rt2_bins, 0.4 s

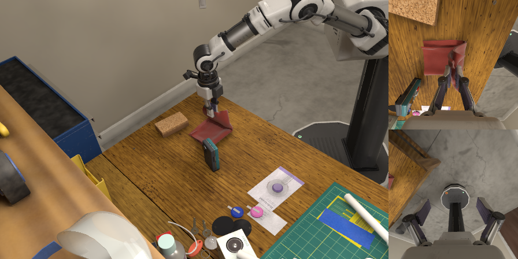R 648 14 287, 0 0 -100, 0 -100 0, 96. L 624 429 84, -3 -4 -100, -66 -75 5, 8. Camera 557 1392 915, 10 -72 -68, -99 -4 -11

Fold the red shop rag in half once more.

0 129 128 128 128 128 128 0 136 138 119 124 133 128 244
